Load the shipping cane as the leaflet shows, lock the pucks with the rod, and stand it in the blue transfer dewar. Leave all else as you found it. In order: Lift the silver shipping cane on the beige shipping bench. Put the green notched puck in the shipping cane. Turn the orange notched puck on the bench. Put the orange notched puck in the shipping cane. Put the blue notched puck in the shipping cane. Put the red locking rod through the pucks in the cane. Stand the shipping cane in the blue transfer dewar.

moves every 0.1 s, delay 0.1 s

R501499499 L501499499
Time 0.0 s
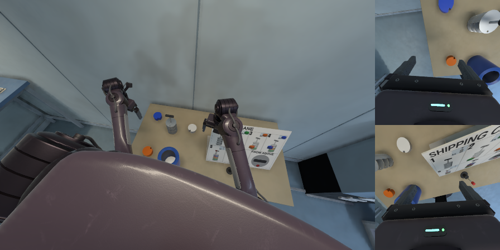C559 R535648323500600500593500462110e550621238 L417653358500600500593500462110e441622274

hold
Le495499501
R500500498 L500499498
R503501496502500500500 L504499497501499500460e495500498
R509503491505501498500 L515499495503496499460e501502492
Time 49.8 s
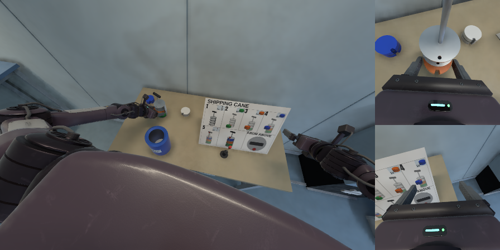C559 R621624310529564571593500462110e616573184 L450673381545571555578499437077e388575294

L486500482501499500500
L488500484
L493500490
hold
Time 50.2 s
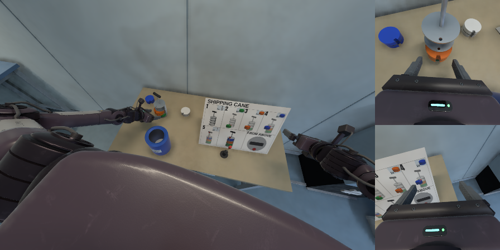C559 R621623310529564571593500462110e616573184 L445674375544571555579500438077e385570292

hold
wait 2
L500499499500500500467
hold
hold
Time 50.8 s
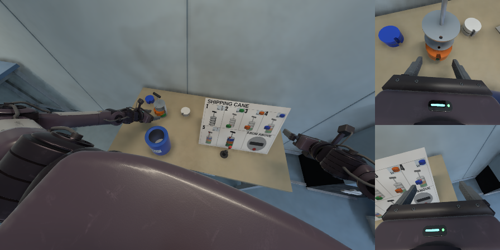C559 R621623310529564571593500462110e616573184 L444674374544571555579500438077e384570292

hold
hold
hold
hold
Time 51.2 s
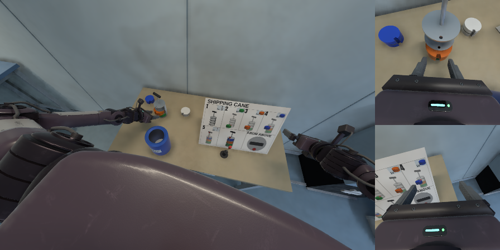C559 R621623310529564571593500462110e616573184 L444674374544571555579500438047e384570292

hold
L502499501
L505499504
L506499507
L506499507e505504506
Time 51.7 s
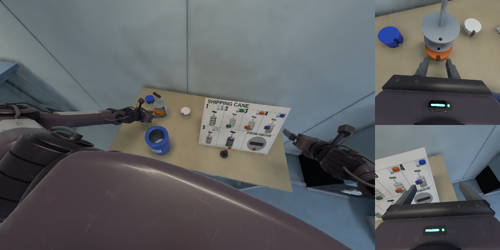C559 R621623310529564571593500462110e616573184 L445674375544571555579500438044e385571292

L505499507
L505499506
L503500502
L501499500
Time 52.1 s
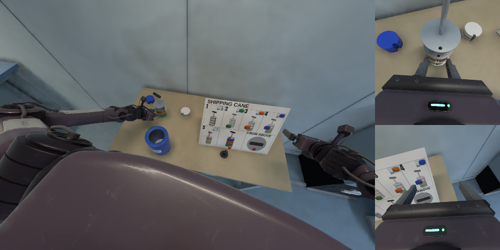C559 R621624310529564571593500462110e616573184 L448674379544571555578500438044e386572294

hold
hold
L494498492500499501540
L486497485500499501540
L475496486500497500540
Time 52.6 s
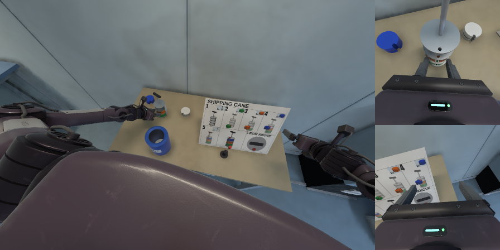C559 R621624310529564571593500462110e616573184 L447673378543571556579500439044e386572293

L466495495501493499540
L463496512501489500533
L464497528500486500500
L471498539500484500500
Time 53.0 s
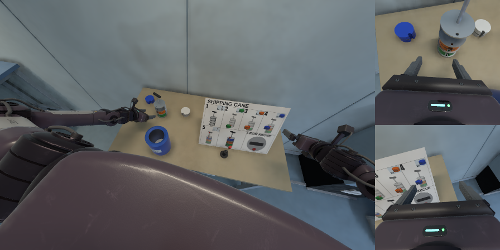C559 R621624310529564571593500462110e616573184 L434672377537571560585501447084e383566292

L478499544500484500500
L488500546500484500500
L496501547500484500500
L501502544500485501500
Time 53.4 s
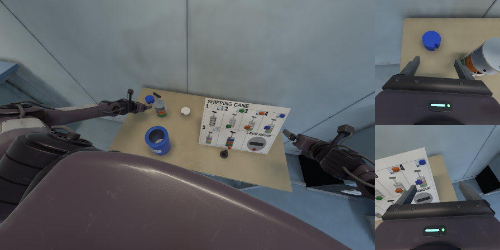C559 R621624310529564571593500462110e616573184 L424672396522571567595500469090e388574295

L503501539500487501500
L504501529500490500500
L503500518500493500500
L501499507
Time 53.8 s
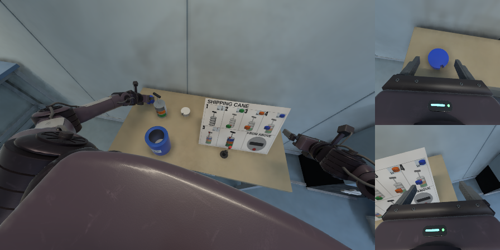C559 R621624310529564571593500462110e616573183 L425673413509571570599500487090e399584302

L500498501
hold
hold
hold
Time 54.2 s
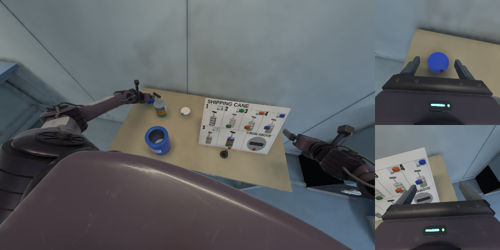C559 R621624310529564571593500462110e616573183 L425673416507571570600500490090e401586303

L501507500
L502515502
L503520503e518511508
L502520503e520511509
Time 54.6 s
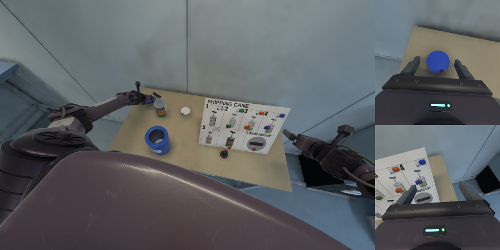C559 R621624310529564571593500462110e616573184 L426678416507571570600500490090e403588304

L501518502e519511507
L501513501
L501506499
hold
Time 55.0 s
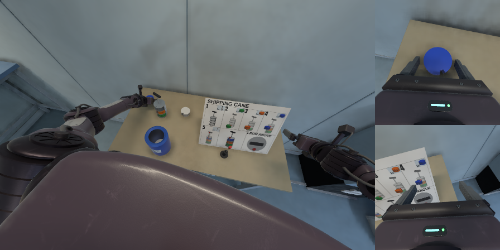C559 R621623310529564571593500462110e616573183 L426685418507571570600500490090e410592307

hold
hold
L500499499500500500460
L500499499500500500460
L500499499500500500460
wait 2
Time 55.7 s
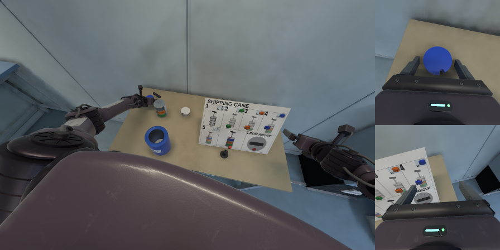C559 R621623310529564571593500462110e616573183 L426685418507571570600500490090e411592307

L500499499501500500460
L500499499501500500460
L500499499500500500490
L500498499500500500490
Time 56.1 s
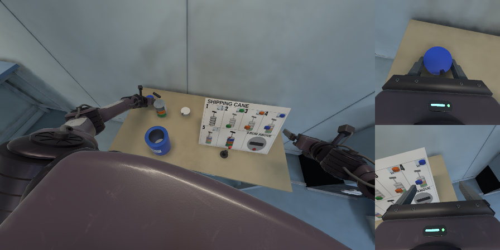C559 R621623310529564571593500462110e616573183 L426685418507570571600500490066e411592307

L500490498500500500490
L499481496500502500500
L496477487500507500500
L493477477501513500500
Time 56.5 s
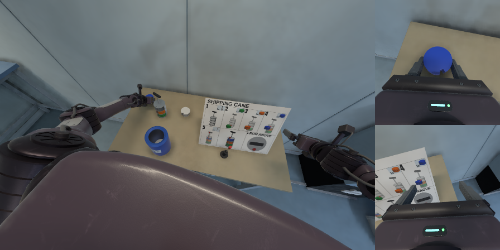C559 R621623309529564571593500462110e616573183 L426682417507571570599500489066e407590306

L493480470501516500500
L495484467500517500500
L498486464500518499500
L500487461500518499500
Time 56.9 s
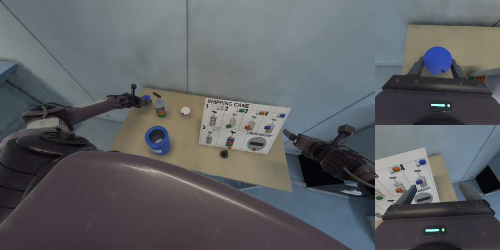C559 R621623310529564571593500462110e616573183 L424674405522571567595501468066e393580299

L503488460500518500500
L506489459500518500500
L509490460500518500500
L512491461500517500500
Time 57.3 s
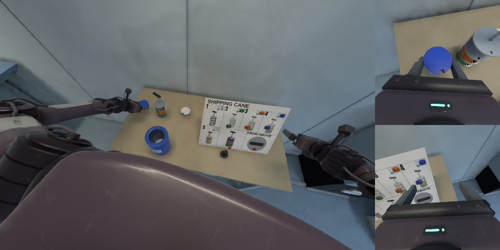C559 R621623310529564571593500462110e616573184 L425669388539571558583500444066e384567293

L517492464500517499500
L520492469500518499500
L521493474500517500500
L521494480501515500500
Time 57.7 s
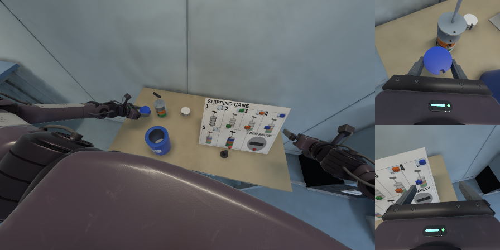C559 R621623310529564571593500462110e616573184 L431666373553571546565500424066e381559291

L517496486500511499500
L511497491500507499500
L505498495
L501498498500501500500
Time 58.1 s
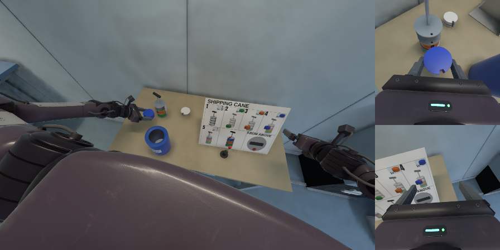C559 R621623310529564571593500462110e616573184 L438664367561571536551500414066e381558291

hold
hold
hold
L504499504
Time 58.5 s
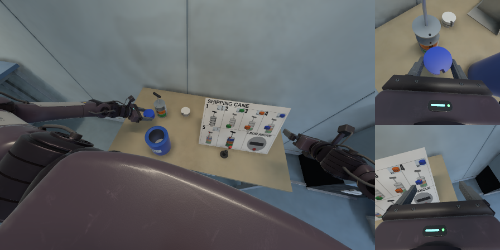C559 R621623310529564571593500462110e616573184 L439664367561571535550500414066e381558291

L508499509
L509499510
L508499509
L508498509
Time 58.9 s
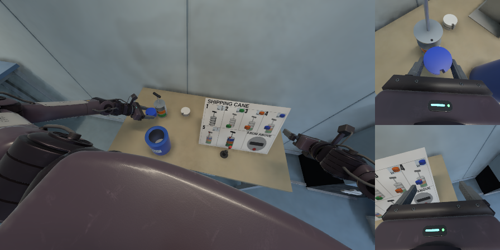C559 R621623310529564571593500462110e616573184 L442665370561571535550500414066e382561292

L509498511
L511499512
L511499514
L511498513
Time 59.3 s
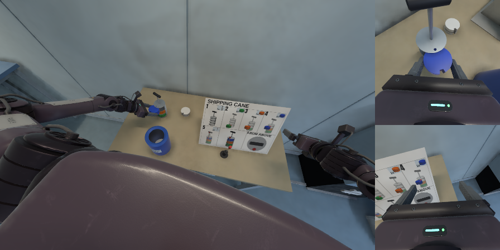C559 R621623310529564571593500462110e616573184 L446665376561571535550500414066e384566294

L509498510e507507509
L505498505
hold
hold
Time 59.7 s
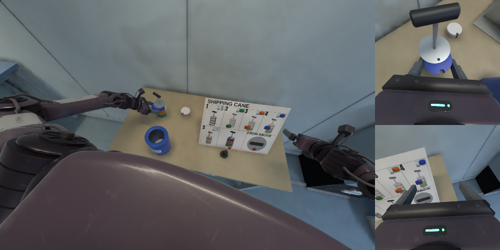C559 R621623310529564571593500462110e616573183 L449664380561571535550500414066e387569296

hold
hold
L500500499500501500514
L500500499500501500511
hold
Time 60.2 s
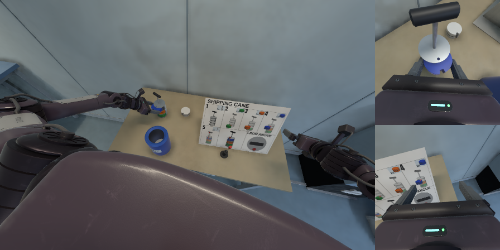C559 R621623310529564571593500462110e616573184 L449665380561571535550500413066e387569296

hold
hold
hold
L499499498500498500500
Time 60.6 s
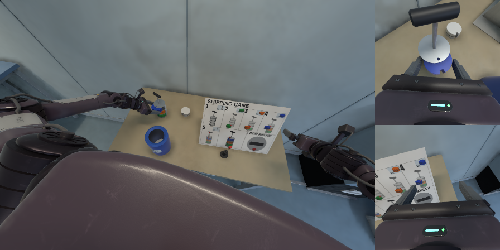C559 R621623310529564571593500462110e616573184 L449665380561571535550500413077e387569297

L498499496500495500500
L496499494501493500500
L495499493501492500500
L495499492500491500500
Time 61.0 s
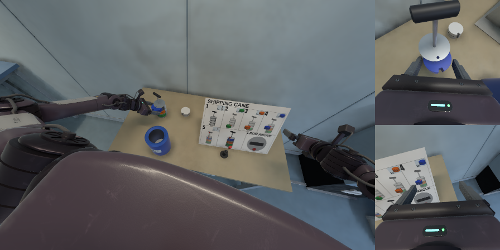C559 R621623310529564571593500462110e616573183 L448664379559571539555500416077e385567295

L495499492500490500500
L494499492500490500500
L495500492500491500500
L495500493500491500500
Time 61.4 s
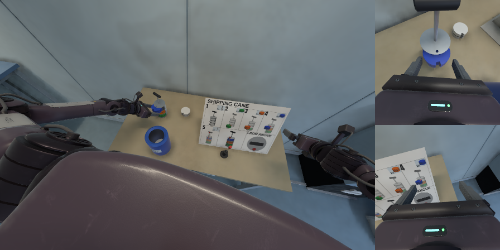C559 R621623310529564571593500462110e616573184 L446664376553571547567500425077e383564292

L495500492500491500500
L494499493501491500500
L495499494500493500500
L498499496500496500500
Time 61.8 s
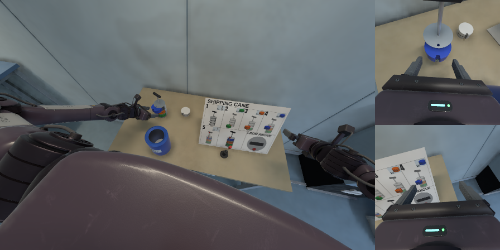C559 R621623310529564571593500462110e616573184 L443665373545571554576500435077e382561291

L499499498
hold
hold
hold
L500499499500500500467
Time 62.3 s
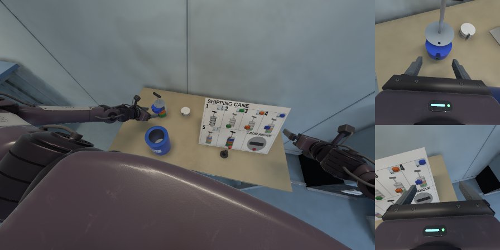C559 R621623310529564571593500462110e616573184 L443665372543571556579500438077e381560291

hold
hold
hold
hold
hold
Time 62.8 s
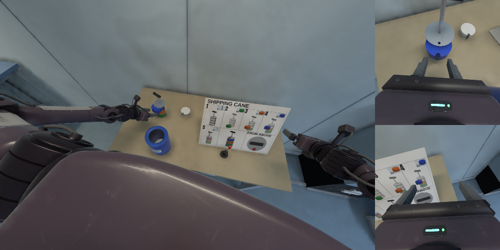C559 R621623310529564571593500462110e616573184 L443665372543571556579500438044e381560291

L502499501
L505499505
L507499508
L507499508
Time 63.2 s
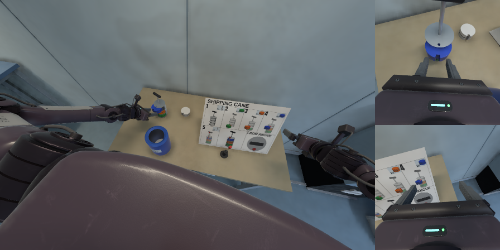C559 R621623310529564571593500462110e616573184 L444664373543571556579500438044e382561291

L507499508
L506499508
L506500507
L505499506
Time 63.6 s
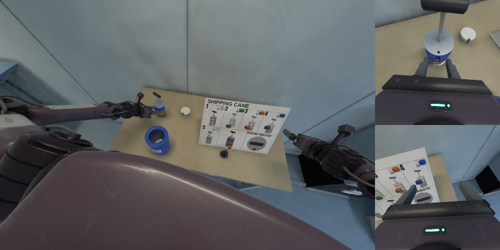C559 R621623310529564571593500462110e616573184 L447665377544571556579500438044e383565292

L503499503
hold
L500499499
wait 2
L494498490500500500506
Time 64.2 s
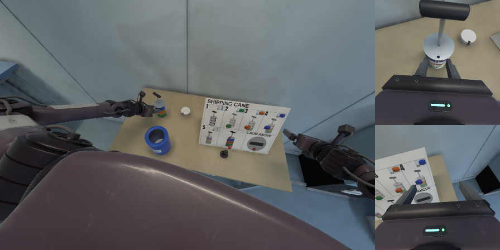C559 R621623310529564571593500462110e616573184 L448665379543571556579500438044e384566293

L489496480
L495488472500501500500
L508480469499503500500
L523477470498504501500
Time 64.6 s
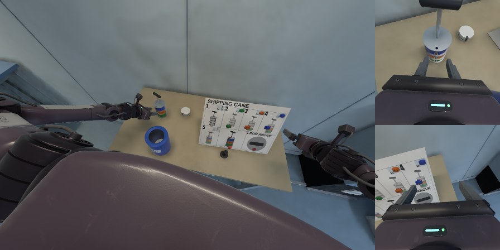C559 R621623310529564571593500462110e616573184 L446662372544571555578500438050e381559291

L536477473498504502500
L543479473498505502500
L544483472498505501500
L544487471498505501500
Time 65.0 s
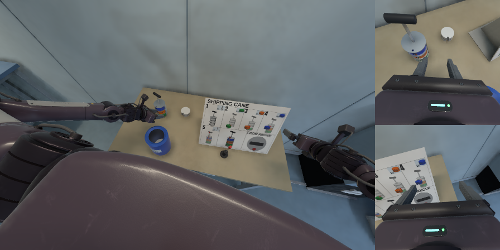C559 R621623310529564571593500462110e616573184 L460652360545574550574500433050e380553290

L545490472499505501500
L545493471499504502500
L545495470498504502500
L546496471498504501500
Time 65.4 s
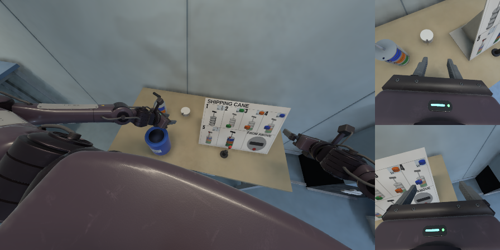C559 R621623310529564571593500462110e616573184 L479648347547576546569500428050e382561292

L546497471499504501500e519537512
L546498471499504501500
L546499472499505501500
L545500471498504502500
